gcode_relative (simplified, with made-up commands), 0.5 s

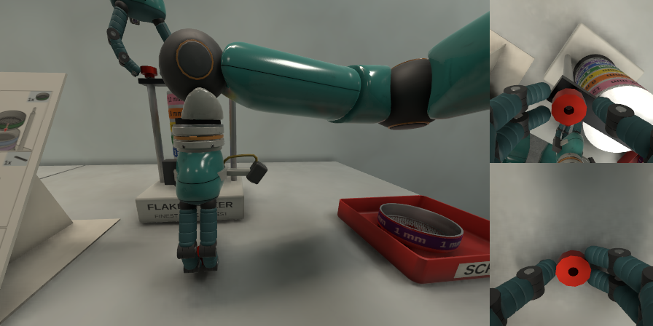R 400 -28 19, -1 0 -100, -98 21 1, 24, tips 0 -21 146, 12 20 146, -12 21 146. L 602 58 303, 1 -3 -100, 34 -94 3, 36, tips 0 27 145, 12 -26 146, -12 -26 146. Base. Head -16 14. Camera 191 -26 199, 93 -27 -25, -28 -96 0

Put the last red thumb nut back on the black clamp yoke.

T1 G91 G1 X0.6 Y-0.4 Z28.5 A0.0 B0.1 C0.5 S6.5
T1 M100 (thumb) 0.0 6.0 -2.6
T1 M100 (index) 0.0 -6.7 -2.2
T1 M100 (middle) 0.0 -5.6 -2.2
T2 G91 G1 X0.0 Y0.0 Z0.0 A0.0 B0.0 C0.0 S36.2
